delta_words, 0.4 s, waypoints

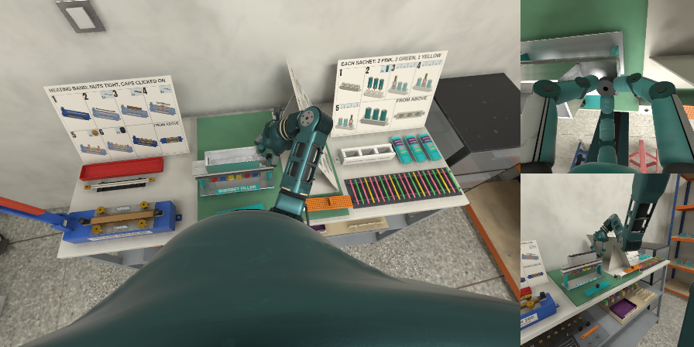R 32 659 412, -17 98 2, 86 16 -48, 17, tips 0 -20 151, 15 9 150, -11 7 149. Base. Head -7 62. Camera 823, 0 88 47, 100 0 0

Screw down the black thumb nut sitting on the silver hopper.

R left 2 near 1 cw 39 close 16t500513494i485491490m516491490 B500500500
